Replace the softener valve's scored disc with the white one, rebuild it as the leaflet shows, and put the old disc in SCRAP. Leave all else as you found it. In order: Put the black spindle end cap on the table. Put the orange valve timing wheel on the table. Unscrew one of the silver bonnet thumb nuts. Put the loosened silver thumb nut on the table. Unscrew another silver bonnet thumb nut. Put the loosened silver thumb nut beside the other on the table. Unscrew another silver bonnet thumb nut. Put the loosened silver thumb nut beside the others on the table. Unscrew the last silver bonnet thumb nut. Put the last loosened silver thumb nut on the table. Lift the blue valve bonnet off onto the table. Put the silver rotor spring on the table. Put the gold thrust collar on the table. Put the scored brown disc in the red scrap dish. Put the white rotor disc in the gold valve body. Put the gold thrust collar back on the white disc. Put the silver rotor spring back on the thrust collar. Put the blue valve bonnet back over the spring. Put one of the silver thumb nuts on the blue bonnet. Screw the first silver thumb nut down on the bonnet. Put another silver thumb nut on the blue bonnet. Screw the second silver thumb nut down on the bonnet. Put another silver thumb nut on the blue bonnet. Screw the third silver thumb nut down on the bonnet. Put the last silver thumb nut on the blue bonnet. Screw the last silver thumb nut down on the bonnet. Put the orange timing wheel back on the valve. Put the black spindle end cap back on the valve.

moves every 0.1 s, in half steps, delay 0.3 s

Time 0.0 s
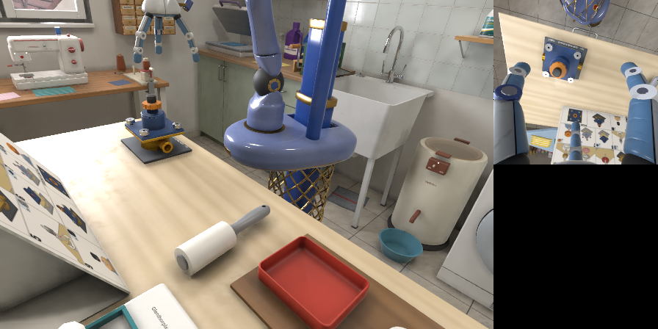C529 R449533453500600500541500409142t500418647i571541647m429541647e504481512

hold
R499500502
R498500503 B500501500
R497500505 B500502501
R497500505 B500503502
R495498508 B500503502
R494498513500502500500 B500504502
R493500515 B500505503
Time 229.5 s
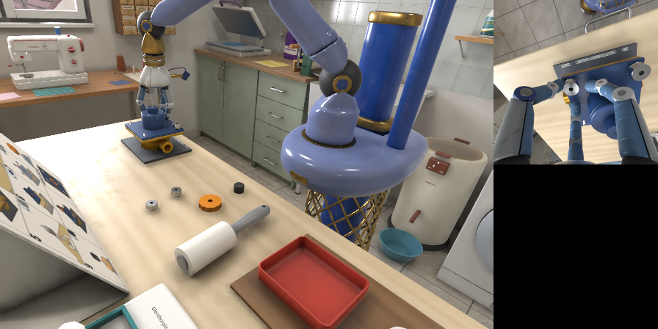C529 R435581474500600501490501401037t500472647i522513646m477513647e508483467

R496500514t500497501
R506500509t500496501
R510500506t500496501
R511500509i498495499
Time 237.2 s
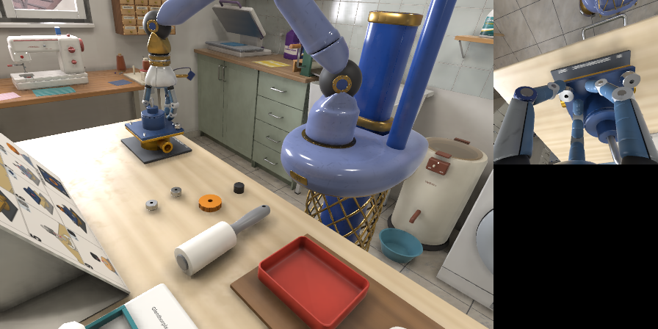C529 R440581473500600501490501401034t500472647i522513647m483513645e511480466

R488498500
R489498498t500505499
R489500495t500506498
R489500495
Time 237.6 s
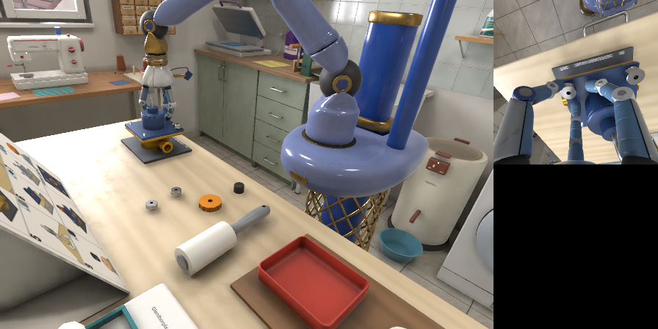C529 R437581474500600501490501401037t500471647i522513647m478513647e510481467

R487500501t500507498
R486500510t500507498
R487498518
R488500519t500502499
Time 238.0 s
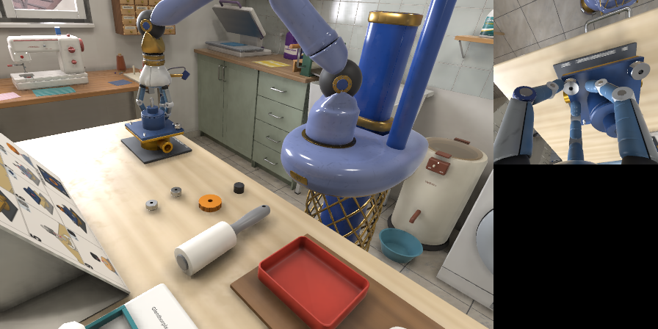C529 R435581474500600501490501401036t500473647i522513647m478513647e508483467

R497498512t500497501
R505500508t500496501
R509500508i497496499
R511500509
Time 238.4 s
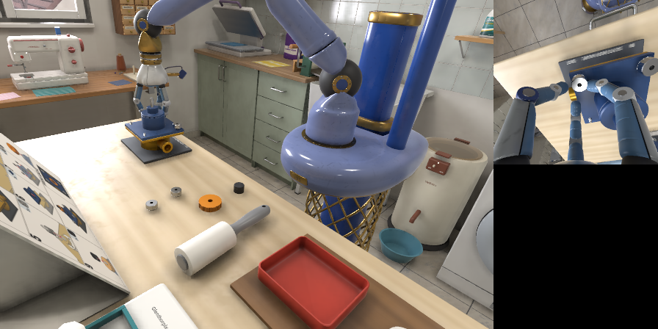C529 R433581477500600500490500401035t500478645i525516648m478513647e507485468

R510500511i498494498
R509500513i498493498
R508500514i498492498
R504500517i497491498
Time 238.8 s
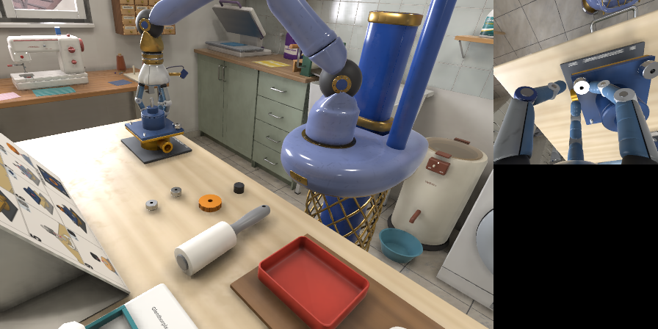C529 R435581478500600500490500401037t500474646i523518647m478513647e508483469

R499500516i496490498
R499500513i495490497
R507500507i493492497
R518500502i492495497
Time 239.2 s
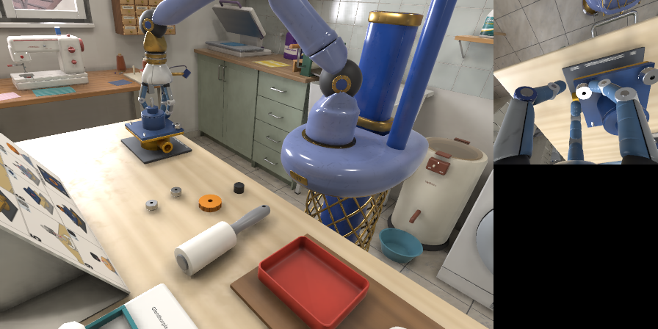C529 R436581480500600500490500401038t500474646i526516647m478513647e508483470

R524500499i496500500
R524500496i501505501
R513500494i503506502
R504500490
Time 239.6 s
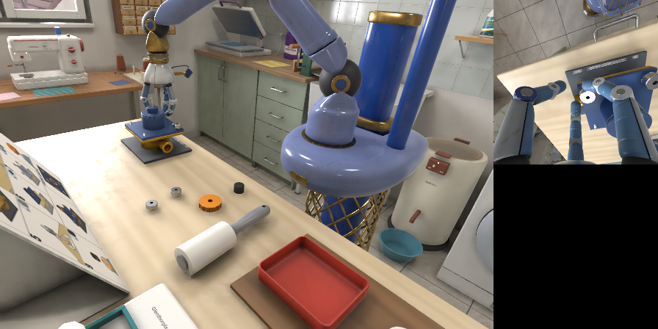C529 R438581482500600500490500401032t500474646i520507644m478513647e511481470

R500500488m504502499
R501500487m505502499
R504498486
R506498487m507503498
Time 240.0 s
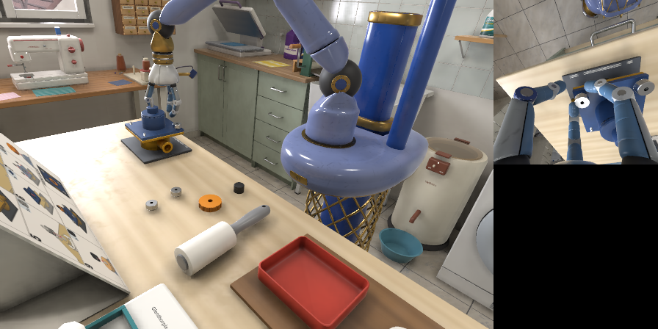C529 R440581481500600501490500401037t500474646i522512646m474510647e512480469

R509498489m508503498
R512500489m510503498
R513500491m511502498
R510498495m511499497
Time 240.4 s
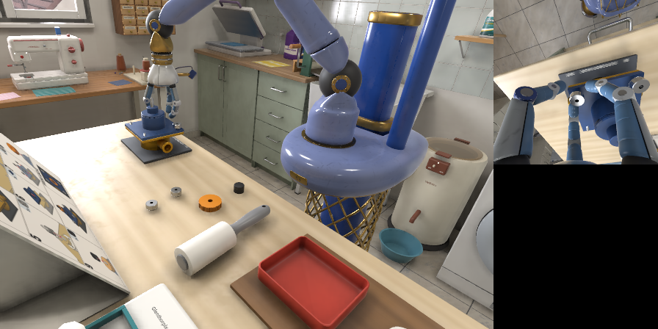C529 R441581478500600501490501401039t500474646i522513646m472512647e512479468

R503498492m510497497
R491500487m508496497
R484502485m504497499
R481500485m497497501
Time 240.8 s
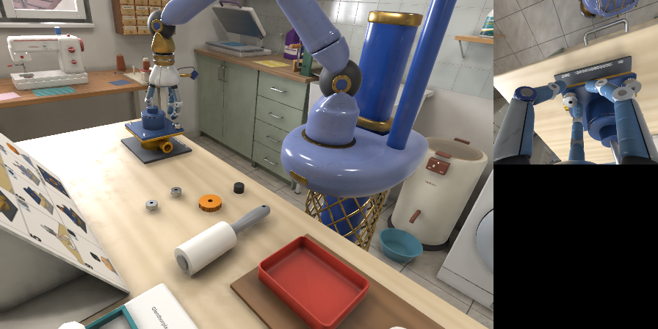C529 R443581476500600500490500401036t500474646i522513646m480518646e513478467

R485500493m493498502
R488500500
R487500501m496500501
R488500500
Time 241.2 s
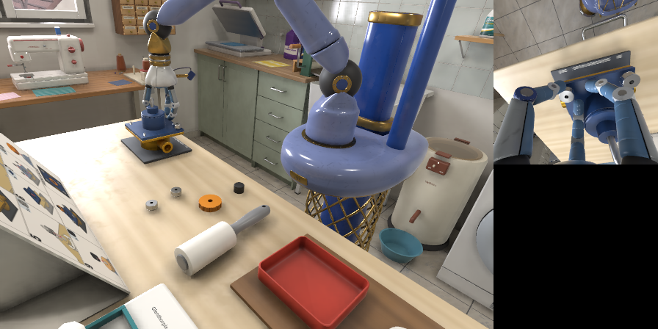C529 R440581474500600501490501401034t500472647i522513646m483513645e511480466

R489500498t500504499
R488500497
R489500495t500505499
R489498495t500506499
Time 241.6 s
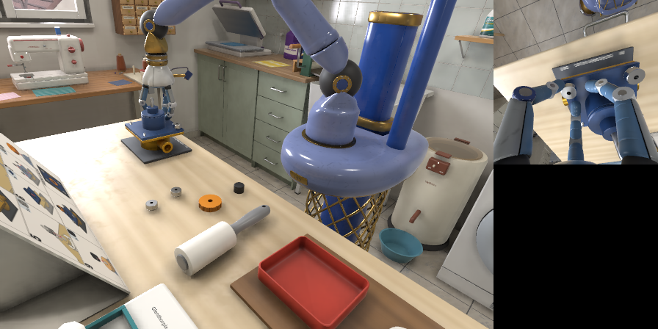C529 R438581474500600501490501401037t500471647i522513646m478513646e510481467

R489498502
R486500510t500507498
R485500516
R488500519t500501499
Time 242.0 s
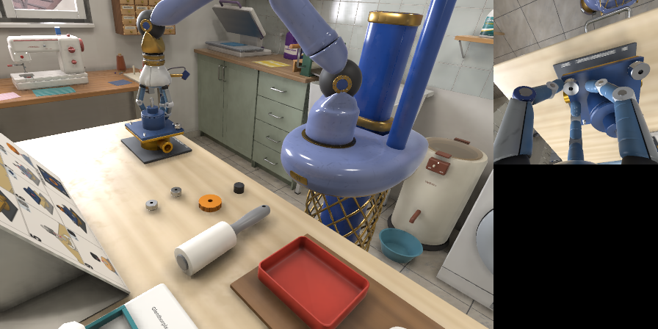C529 R435581474500600501490501401037t500472647i522513646m478513646e508483467

R498498515t500497501
R506498509
R510500506i498496499
R511500509t500499500i498494499
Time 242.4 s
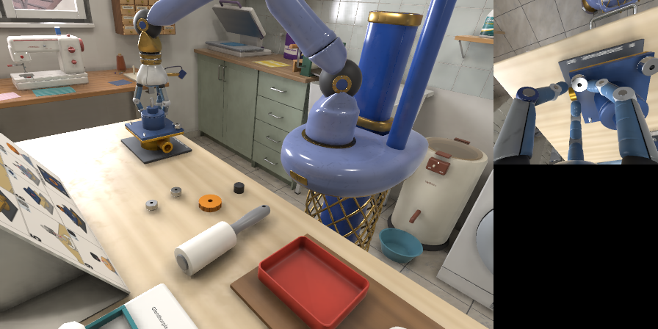C529 R433581477500600500490500401035t500477646i524516647m478513646e507485468

R510500511i498493499
R507500511i498492499
R506500513i497491498
R505500515i497490498
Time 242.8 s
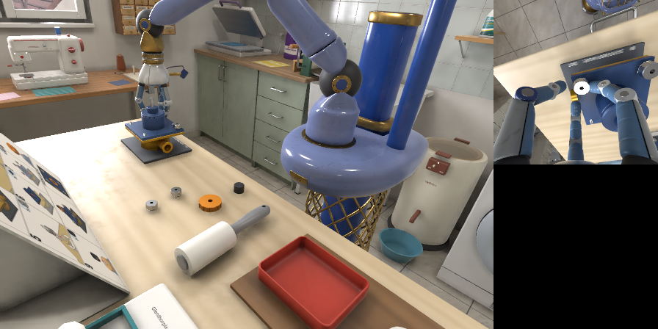C529 R435581478500600500490500401037t500475647i523518647m478513646e508483469

R501500517i496490498
R498498515i494491497
Ri493495497
Ri494497498
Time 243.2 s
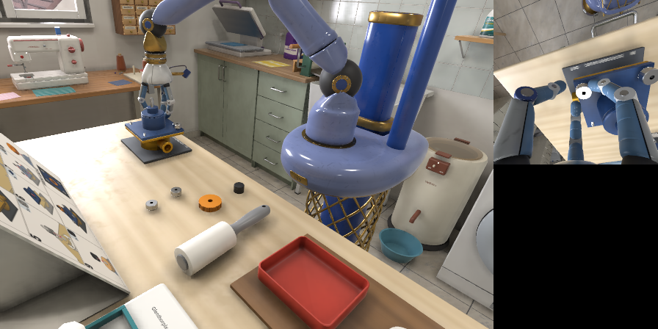C529 R436581480500600500490500401038t500474646i526514648m478513646e509483470

R498500499i496498499
Ri497500499
R500500500i496504500
R510500499i497506500
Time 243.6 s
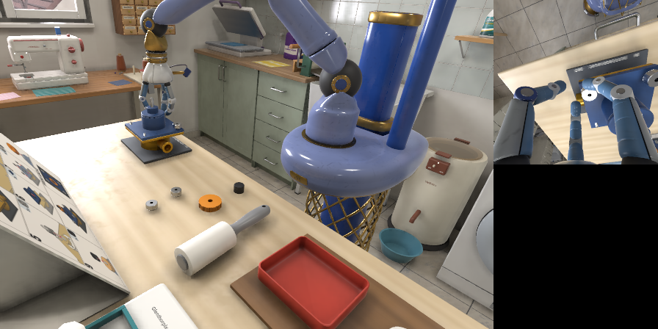C529 R436580482500600500490500401033t500474646i522505645m478513646e508483470

R520500498i497507500
R524498496i500506501
R524498496i501504501
R513500494i503502501
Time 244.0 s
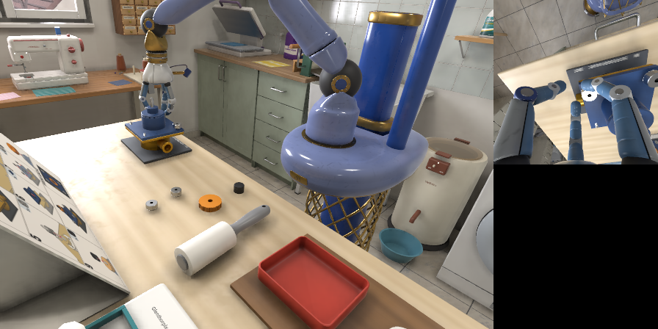C529 R437581482500600500490500401032t500474646i520508645m478513646e510482470

R504500490
R500500488
R501500487m505502499
R504500486m506503499
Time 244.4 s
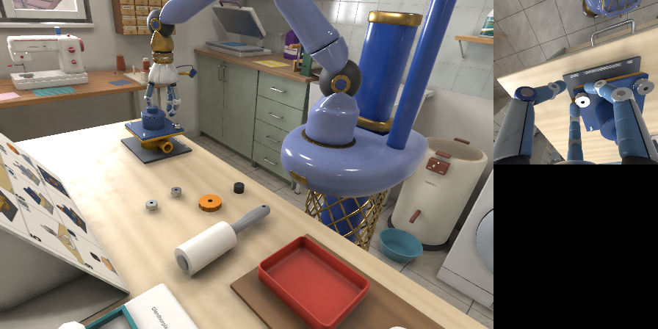C529 R440580481499600500490500401036t500474646i521513646m474512647e512480469

R506500487m507503499
R509500489
R511500490m509503498
R514500492m510502498
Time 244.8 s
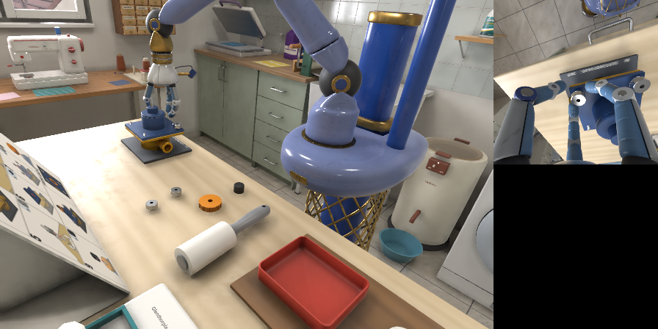C529 R440580478500600501490501401038t500474646i522513646m473511647e512479468

R512500496m511500497
R503500492m510497497
R490500486
R482500484m504497499
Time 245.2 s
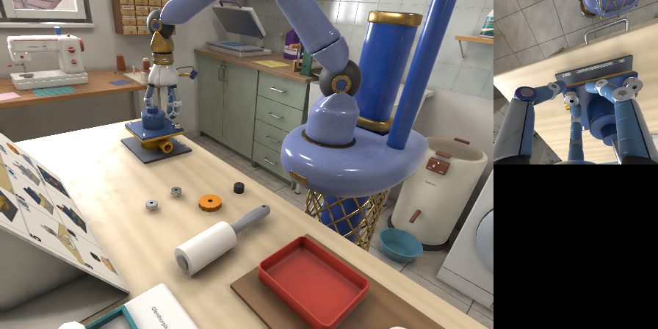C529 R442580476500600500490500401038t500474646i522513646m476518647e513478467

R482500484m497498501
R488500493m494498501
R488500500m494499502
R487500501m496500501
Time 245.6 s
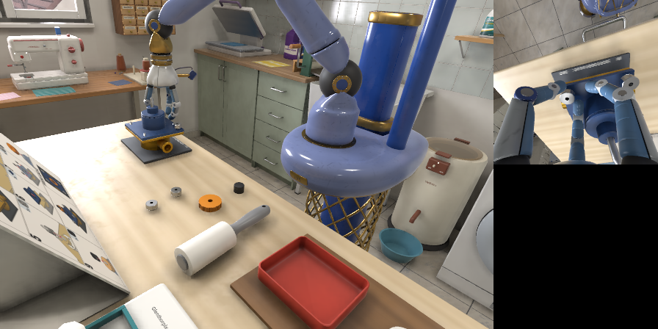C529 R440580474500600501490501401032t500474647i522513646m484514645e511480466

R488500500t500503499
R488500500t500504499
R489500498t500505499
R489500495t500506499
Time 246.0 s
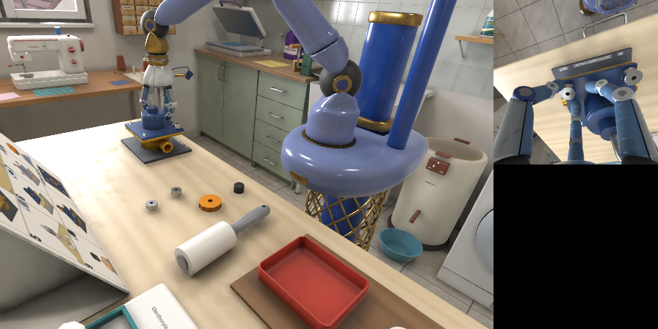C529 R438581474500600501490501401037t500471647i522513646m478513647e510481467

R489500495
R486500503t500507498
R486500510t500507498
R485500516t500506498
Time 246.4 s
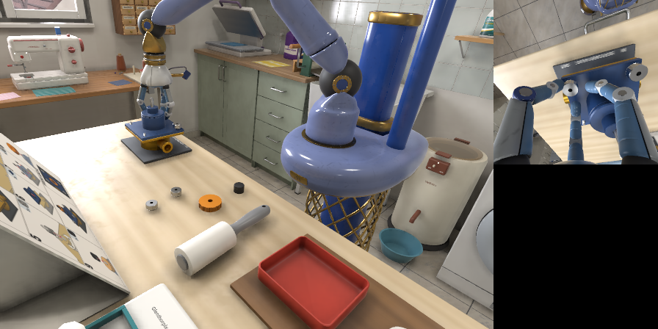C529 R436580474500600501490501401037t500471648i522513646m478513647e509482467

R488500519t500501499
R496500514t500497501
R506500509t500496501i499498500
R510500506i499495500
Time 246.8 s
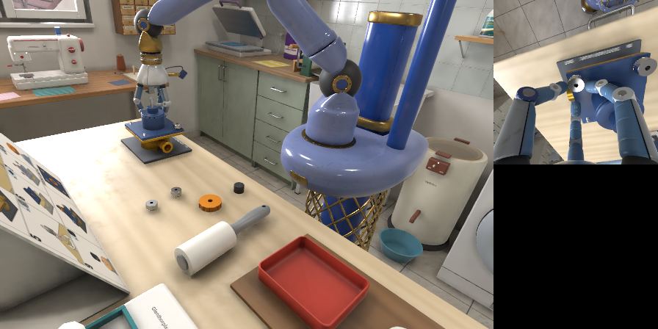C529 R433581476500600500490500401033t500478646i522514646m478513647e507485468

R512500507i499494500
R510498511i499493499
R509498513
R505500515i498491498
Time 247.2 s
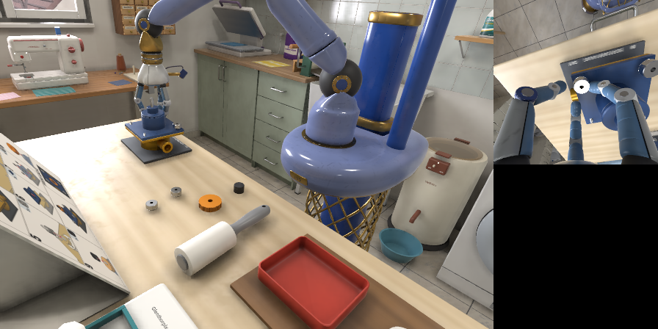C529 R434581478500600500490500401038t500474646i523518647m478513647e508484469

R502500515i497490498
R499500516
R500500514i494492497
R507500507i492494497
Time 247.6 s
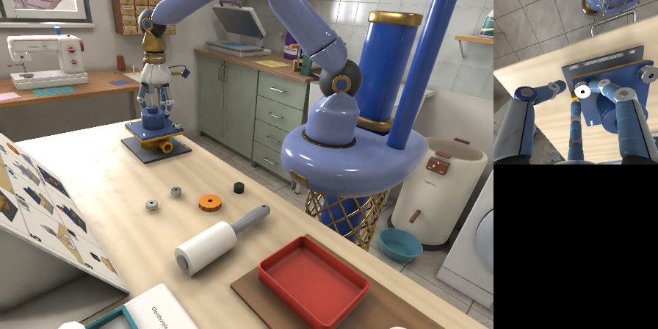C529 R436581480500600500490500401039t500474646i527515648m478513647e508483469

R518500502i493496497
R523498498i497501500
R524498496i501505501
R514500492i502506502
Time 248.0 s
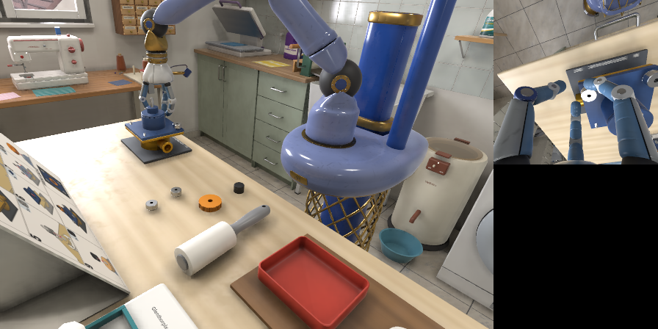C529 R437581482500600500490500401034t500474646i522507645m478513647e510482470

R504500490
R500500488i502502501m504501499
R501500487m505502499
R504500486m506502499
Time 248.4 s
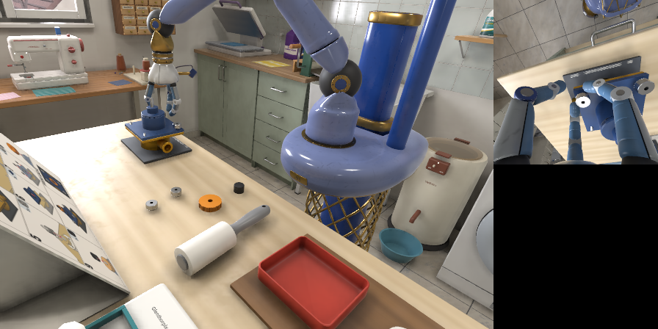C529 R440580481499600501490500401036t500474646i521511646m474512647e512480469

R507500488m507502499
R509500489m508503499
R511500490m509502498
R513500491m511501498
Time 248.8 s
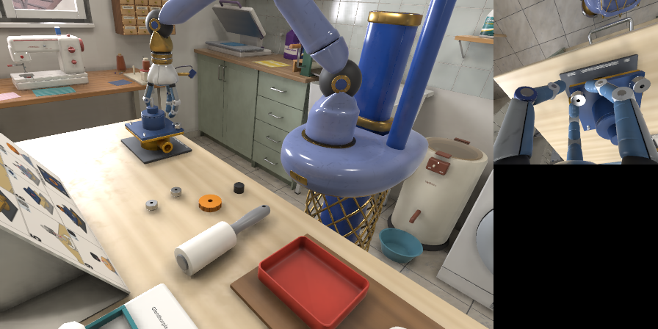C529 R440580478500600501490501401038t500474646i522513647m473512647e512479468

R512500496m510499497
R503500492m510497497
R490500489m507496497
R482500484
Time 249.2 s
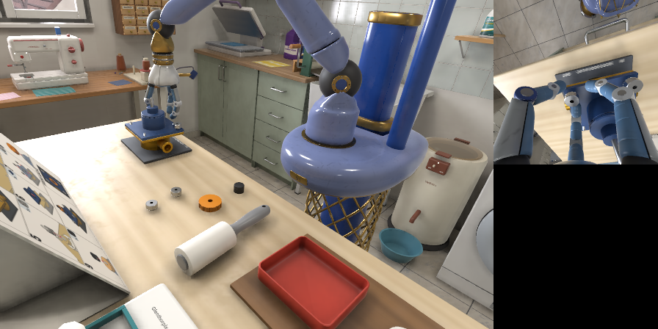C529 R442580476500600500490500401038t500474646i522513647m476518648e513478468

R482498484m497497501
R486498491m494498502
R488500500m494499502
R487500501m496500501
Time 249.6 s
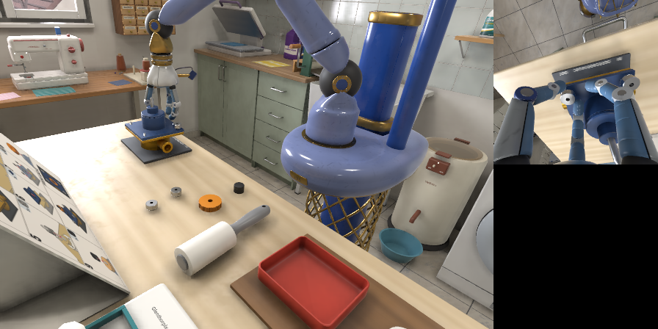C529 R440581474500600501490501401033t500474647i522513647m485514644e511480466

R488500500t500504499
R488500500
R489500498t500505499
R489500495t500506499
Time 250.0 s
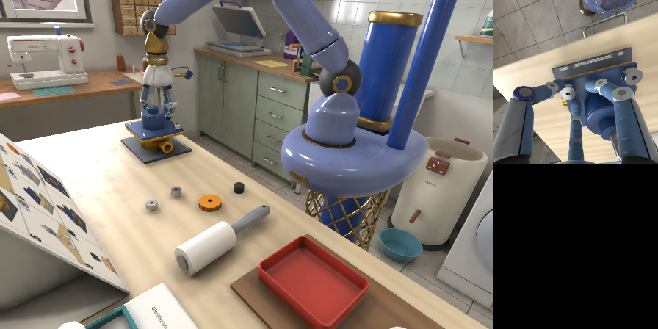C529 R438580474500600501490501401037t500471647i522513647m479513646e510481467

R492500495t500506498
R497500501t500507498
R506500509
R510498514t500506498
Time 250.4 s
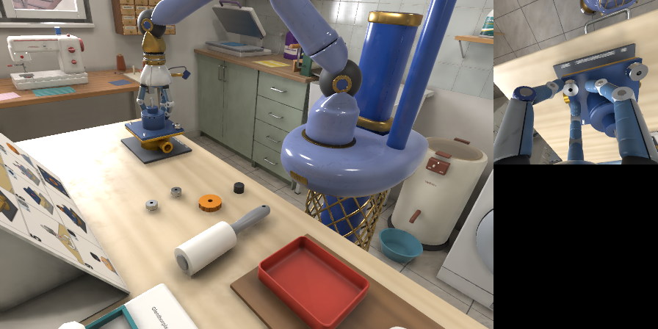C529 R436580474500600501490501401037t500471648i522513647m478513647e509482467

R512498515t500505498
R506500509
R502500504t500498501
Rt500496501
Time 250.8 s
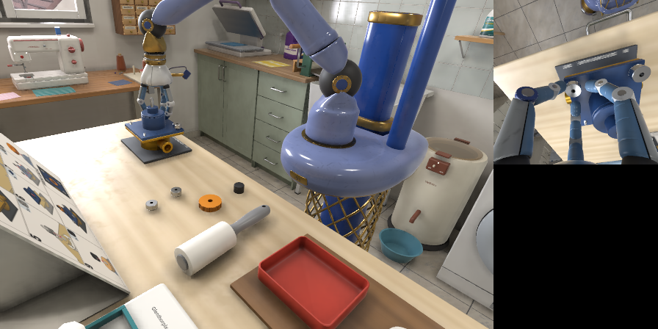C529 R437580476500600500490500401033t500478645i522513647m478513647e510481468

Rt500496501
R500500500
hold
hold
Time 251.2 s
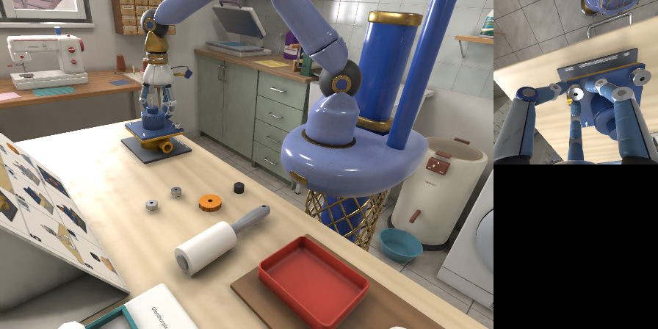C529 R438580477500600500490500401034t500476646i522513647m478513647e510481468

hold
R500500500500546500500i498499499m502499499
R500500500500584500500t500505498i493496497m507496497
R500500500500564500500t500501500i498499499m502499499
R500498500500524500500t500505499i494497498m506497498
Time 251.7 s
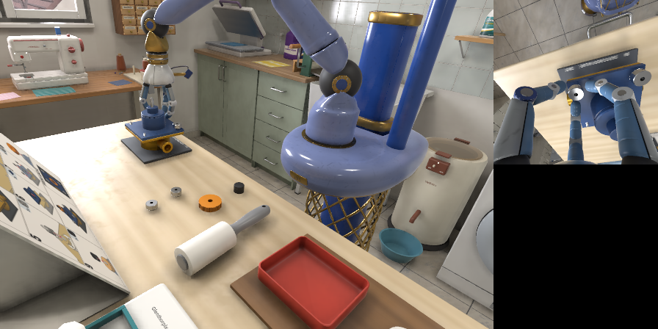C529 R438580477500600500477500403035t500474646i522513647m478512646e510481467

Rt500499502i502502502m497502502
R500500500t500502500i497499500m502499500
Rt500498501i503502502m496502502
hold
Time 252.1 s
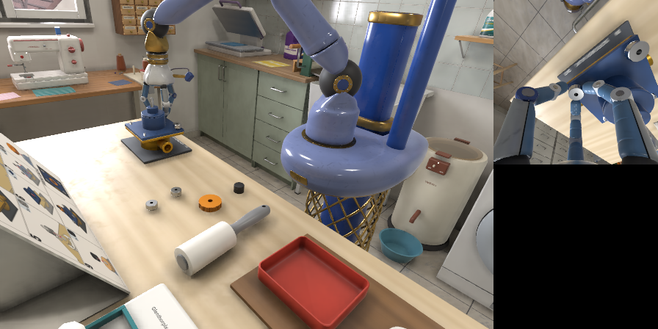C529 R438580477500600500450500413027t500478646i518511646m482510645e510481465

Ri503501501
R500502500
hold
R500500500
hold
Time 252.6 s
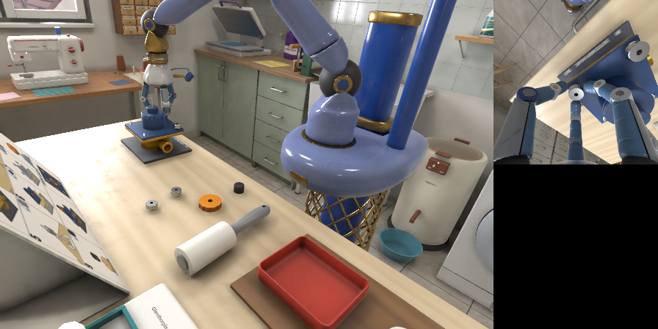C529 R438581477500600500451500413031t500477646i521512647m479512647e509481465

hold
Rt500505500i495497500m504497500
hold
Rt500505500i495497500m505497500
Rt500505500i499500500m505498500
Rt500503500i499500499m505498500
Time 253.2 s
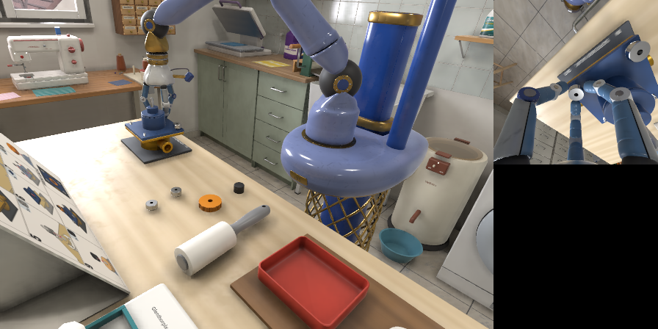C529 R438581477500600500451500413025t500480647i518510647m482510647e509481465

Rt500502499i495497498m503498498
Rt500506497i489493495m508495495
Rt500508496i486492494m511494494
R500500500500476500500
R500498500500432500500
R499496502500400500500i489493494
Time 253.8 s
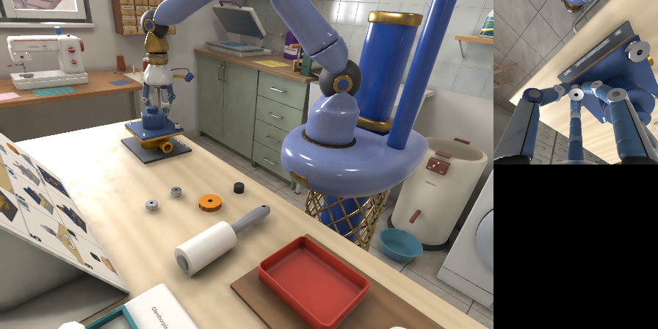C529 R438581477500600500453500412019t500483646i516509647m485508646e509481465

R500496500500390500500t500509496i487492494m513495494
R500496500500412500500t500510495i486491492m514494493
R500496500500456500500t500511494i484490491m516493491
hold
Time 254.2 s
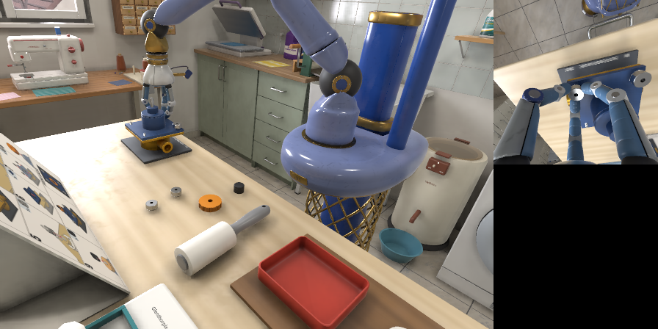C529 R438581477500600500512500401019t500483646i516509647m484508647e510481470

hold
Rm516494492
hold
hold
R500500500
